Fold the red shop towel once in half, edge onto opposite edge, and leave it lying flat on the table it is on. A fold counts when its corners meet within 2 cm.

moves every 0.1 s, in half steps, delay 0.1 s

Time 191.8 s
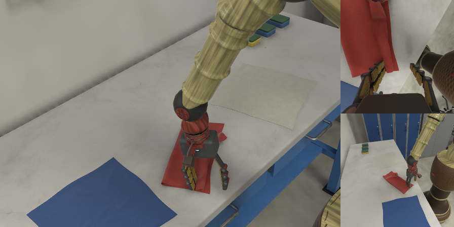C540 R509713426514599496594486469080e545555396

Re496494507
hold
hold
R502496501
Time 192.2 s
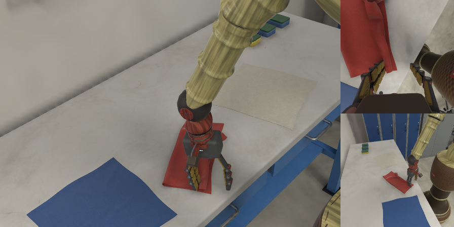C540 R511712426514599496594486469080e545554396

hold
hold
R496484503
R490474506
R490468510499498502500
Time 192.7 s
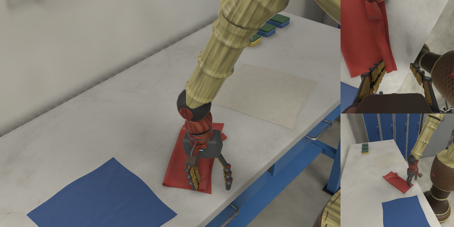C540 R511712426514599496594486469080e546554396

R498468515499498502496
R507464524501496503500
R513460535502496505490
R519464549502494508500
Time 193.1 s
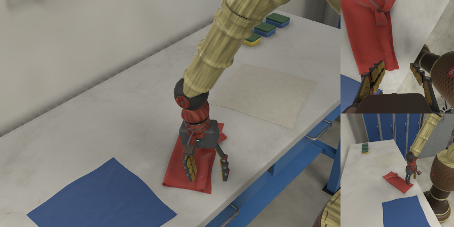C540 R509705429512599496595487470080e549550395

R524472564502492508488
R531480576502490505500
R532482586502490505488
R535486590503492506500
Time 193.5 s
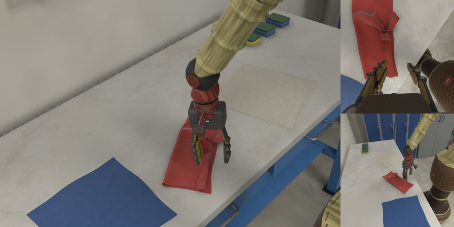C540 R515699444507600498597493477062e557548401

R539490590503492506490
R539500590503492506500
R538512588502492505493
R536522579503492504500
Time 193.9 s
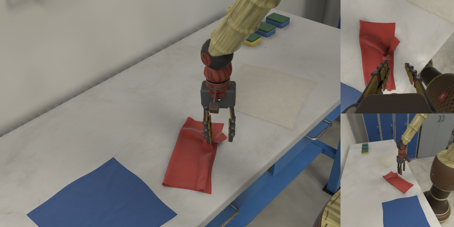C540 R521698461502600499598498482049e561549407

R530524565504494502500
R518514537
hold
R502496496
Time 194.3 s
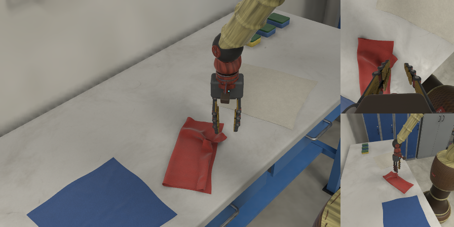C540 R527703475500600500599500486045e563554416

hold
R501498498500500500500
hold
R499506502
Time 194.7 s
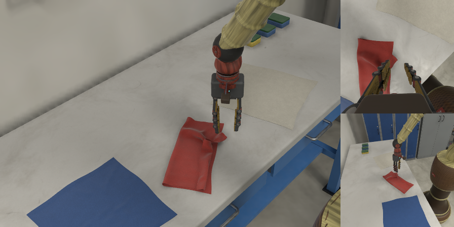C540 R527703474500600500599500486045e563554416

R497520505
R496532507
R499538506
R501536503
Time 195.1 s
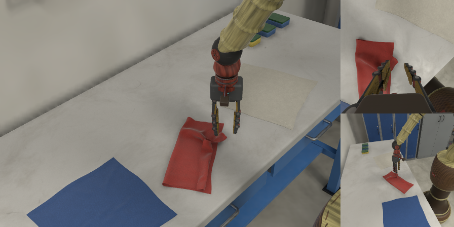C540 R527707476500600500599500486045e562557419

R503530499
R499518497502500501494
R496506498
R493498501500500500487
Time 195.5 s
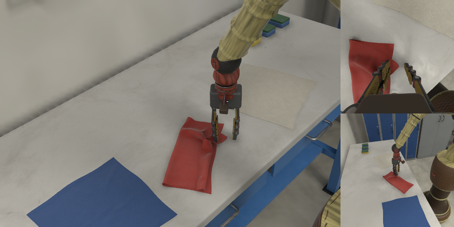C540 R526714476500600500599500486045e560561422

R493500501
R493500501500500500481
R494500499
R496500498500500500482
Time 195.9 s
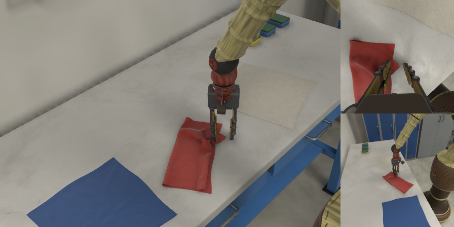C540 R525714476500600500599500486037e559561422

R496500498
R496500500500500500492
R494500499
R494500499500500500492
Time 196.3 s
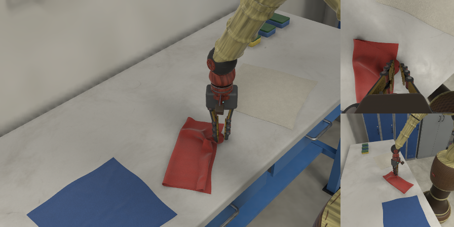C540 R523714477500600500599500486015e558562422

R494500499
R496500500
hold
R501500498
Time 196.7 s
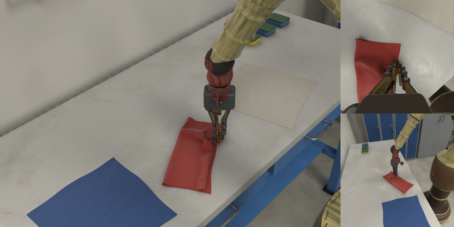C540 R522714477500600500599500486004e557563422

R501500498500500500495
hold
hold
hold
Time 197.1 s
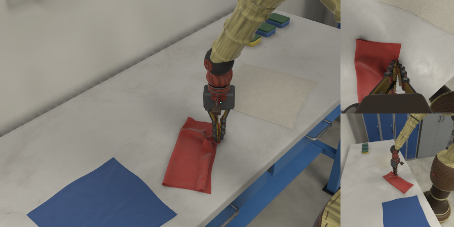C540 R522714477500600500599500486002e557563422

hold
hold
hold
hold
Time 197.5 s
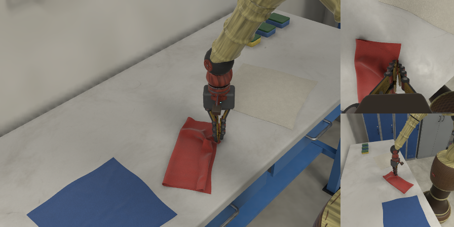C540 R522714477500600500599500486002e557563422

R507488499500494500500
R511476501500488500500
R511468506500484500500
R507468508500482500500
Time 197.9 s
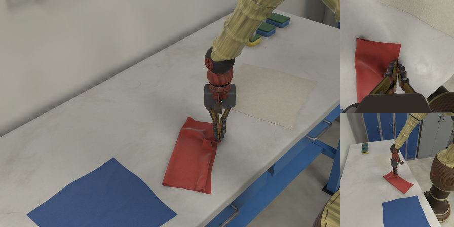C540 R522713477500600500600500490001e558561421

R508470511501482503500
R508470514501482503500
R511470517500480504500
R512470520499476506500
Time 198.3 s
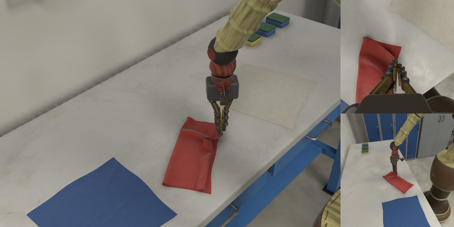C540 R524707479499600500600501503001e561558420

R512472523498472508500
R510474524498470508500
R506476526498466508500
R502480526498466508500
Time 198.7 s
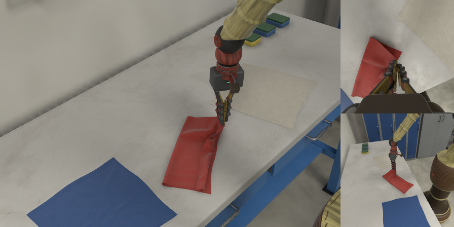C540 R526701484494600498597507522001e565556421

R500488516499478506500
hold
R502496496
hold
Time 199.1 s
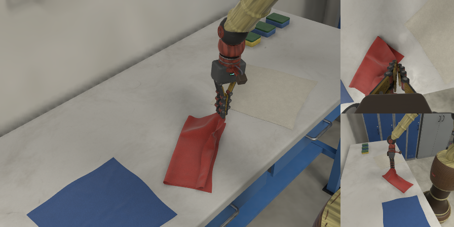C540 R526699488490599496592511537001e567557423

hold
hold
hold
R499498497
hold
